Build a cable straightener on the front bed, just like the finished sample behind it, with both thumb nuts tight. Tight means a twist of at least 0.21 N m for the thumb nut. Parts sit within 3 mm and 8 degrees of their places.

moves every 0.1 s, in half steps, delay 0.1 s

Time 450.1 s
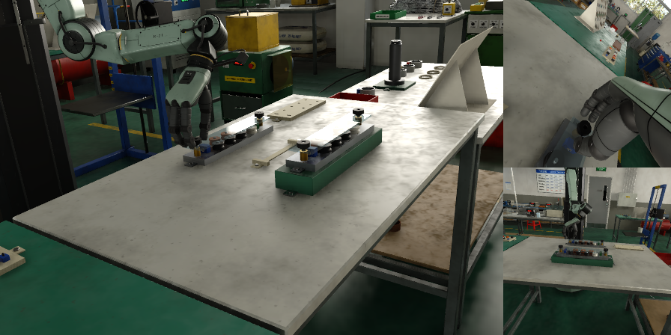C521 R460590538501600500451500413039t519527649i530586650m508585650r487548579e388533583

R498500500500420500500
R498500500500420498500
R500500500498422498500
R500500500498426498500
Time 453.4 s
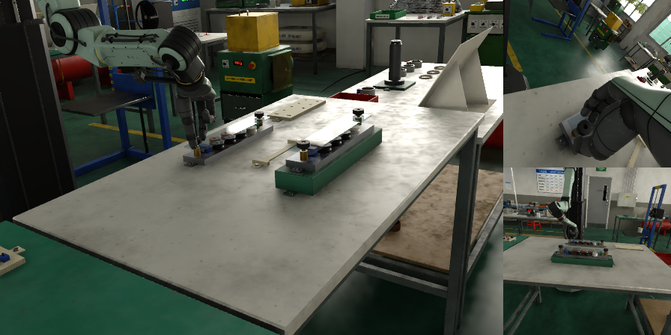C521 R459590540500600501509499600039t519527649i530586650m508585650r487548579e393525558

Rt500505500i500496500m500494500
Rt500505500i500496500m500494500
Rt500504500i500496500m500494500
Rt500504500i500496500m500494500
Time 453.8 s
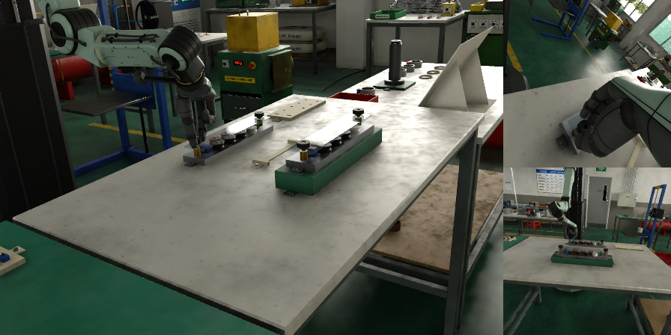C521 R459590539500600501509500600027t520533649i530581650m508578650r487548579e393525558

Rt500499500i500495500m500499499
hold
Ri500495500
Ri500495500
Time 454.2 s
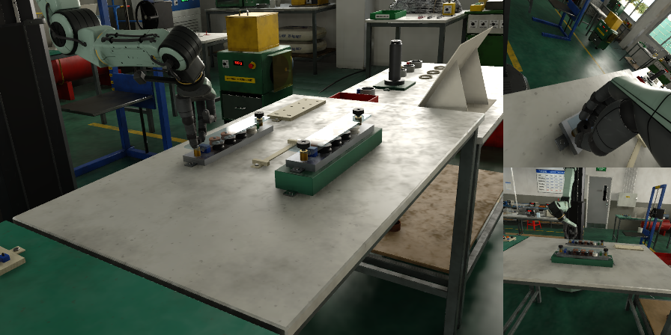C521 R459590540500600501509500600022t520534649i530575650m508576650r487548579e393525558

Rt500502500i500499500
Rt500507498i500498499m500497499r500501499
R500500498500510500500t501510498i499497499m500496499r500500496
R500500498500524500500i499496499
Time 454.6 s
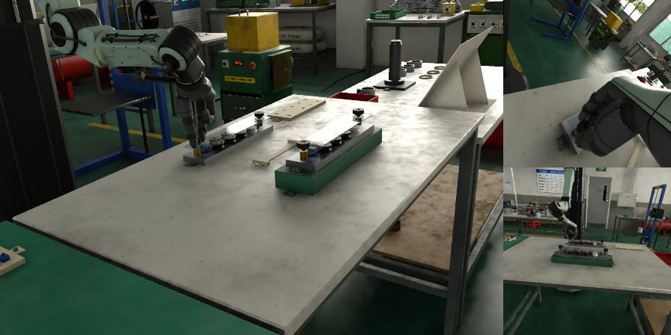C521 R459590540500600500511500599020t520535649i531573650m508575650r487548579e393525558

R500500500500540500500t501509498i499495498m500495498r500500496
R500500500500556500500t501509498m500494498r500500497
R500500500500564498500r500500497
R500500500500564498500t501511497i499494498r500501497
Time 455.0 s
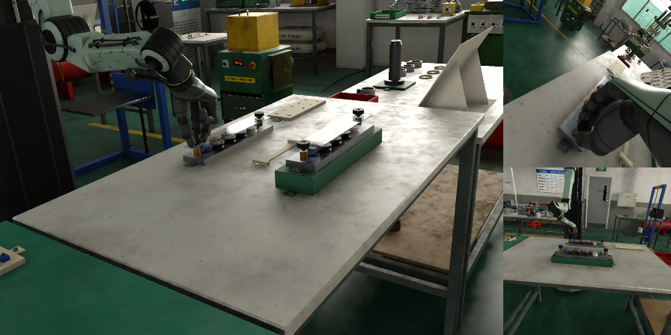C521 R460590540499600501544500590019t519536648i531573650m508575650r487548574e386530562

R500500500500564500500t502513496m499493497r500501497
R500500500500564500500t502514496i499493498r500501497
R500498500500564498500r500501497
R500498500498564498500m500493497
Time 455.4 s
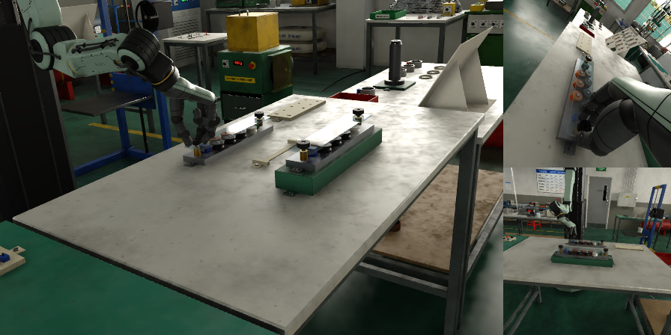C521 R460590540500600501582500557018t520537648i531573650m508575649r487549570e373535571

R500500500498564500500r500501498
R500500500500564500500
R500498500500562498500r500502499
R500498500498558498500
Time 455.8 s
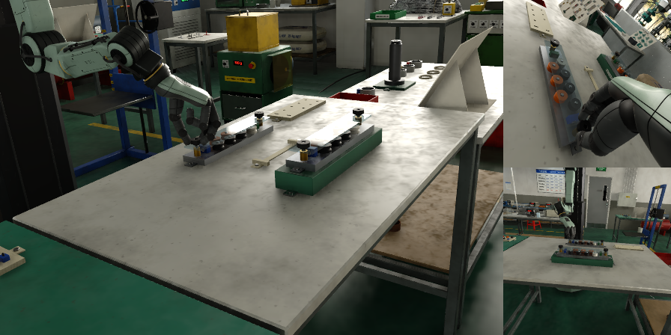C521 R460590539500600501599500511018t520537648i531573650m508575649r487551568e363539580

R500498500500556500500
R500500500500556500500
R500500500500554500500
R500498500500554500500
